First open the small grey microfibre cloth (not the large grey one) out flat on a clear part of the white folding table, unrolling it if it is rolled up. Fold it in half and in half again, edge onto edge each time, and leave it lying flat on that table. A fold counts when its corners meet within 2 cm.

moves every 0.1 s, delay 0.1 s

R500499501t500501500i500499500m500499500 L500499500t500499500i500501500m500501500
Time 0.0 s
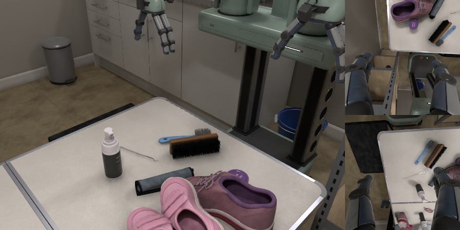C533 R484587476500600500568500426126t500425646i512574647m488574647e498532495 L570572402500600500433500574126t500575645i512426647m488426647e579520424

R495501509500504500500t500512500i500488500m500488500 L489507501499502500500t500488500i500512500m500512500
R488505522500511500500 L473520501499504501500i500512500m500512500
R481508534500518500500t500511499i500489499m500489499 L458532502498507502500t500489500i500511500m500511500
R477510541500521500500t500507499i500490499m500490499 L450538502498508502500t500493499i500511499m500511499
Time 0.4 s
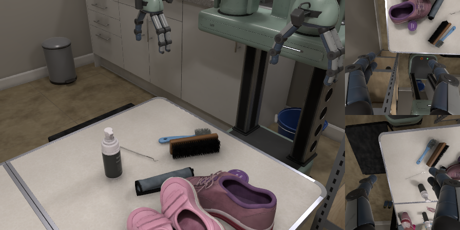C533 R482588479500600500563500422110t500436646i512563647m488563647e497532497 L565576402500600499434500575110t500564646i512437647m488437647e577521424

R476510543500522500500t500506500i500489500m500489500 L447540503497509502500t500494500i500511500m500511500
R475510543500523500500t500506500i500488500m500488500 L446541502497509502500t500494500i500511500m500511500
R475510544500523500500t500506500i500488500m500488500 L446541502497509503500t500494500i500512500m500512500
R475510544500523500500t500507500i500488500m500488500 L446541502497508503500t500493500i500512500m500512500
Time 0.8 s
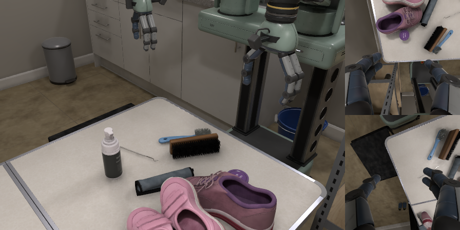C533 R475591493500600500542500409090t500444646i512550647m488550647e492535509 L549589402498600497442501581091t500557646i512449647m488449647e564532425

R476511544500523500500t500508500i500488500m500488500 L446541503497508503500t500492500i500512500m500512500
R476511544500523500500t500509500i500488500m500488500 L446541503497508503500t500491500i500512500m500512500
R476511544501523500500t500509500i500488500m500488500 L447541503497509503500t500491500i500512500m500512500
R476510544501522500500t500509500i500488500m500488500 L448542502497509502500t500491500i500506500m500506500
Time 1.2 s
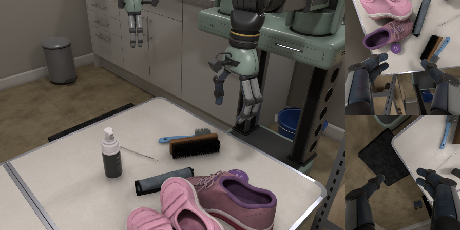C533 R467595507500600499518499402067t500453646i512536647m488536647e486538521 L531602403495600494449502586067t500548646i512463647m488463647e551543426

R475510543501522500500t500509500i500489500m500489500 L449542502497508502500t500491500i500505500m500505500
R475510543500522500500t500511500i500495500m500495500 L451543502497507502500t500489500i500504500m500504500
R475510543500523501500t500512500i500496500m500496500 L453544502498506502500t500489500
R476510544500523501500t500512500 L455545502498506502500t500494499i500506499m500506499
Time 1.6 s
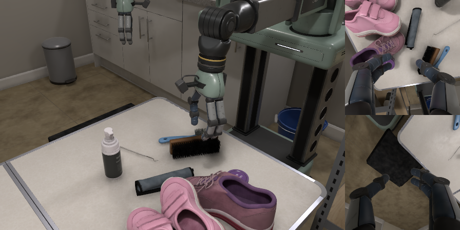C533 R459598520501600500493500400044t500464646i512525647m488525647e480541532 L515616404492599492457504590049t500536646i512470647m488470647e538554427

R476510544501523500500t500502499i500496499m500496499 L456545502498506502500t500495500i500501500m500501500
R476510544501523500500t500508498i500492498m500492498 L456545502498506502500t500493498i500505499m500505499
R481508535501518500500t500504499i500498499m500498499 L464536502498505502500t500498500i500499500m500499500
R488505522500512500500t500509498i500496499m500496499 L478522501
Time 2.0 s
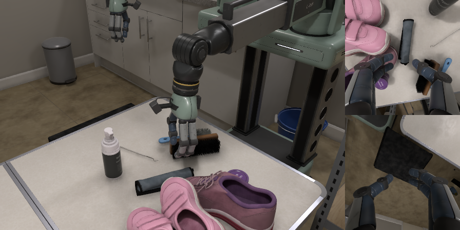C533 R451602534500600500468500405030t500473645i512520645m488520645e474544544 L501630404490599491463505593037t500528645i512474646m488474646e526567427

R495502510t500498501i500504501m500504501
Rt500499501 L497502500
hold
hold
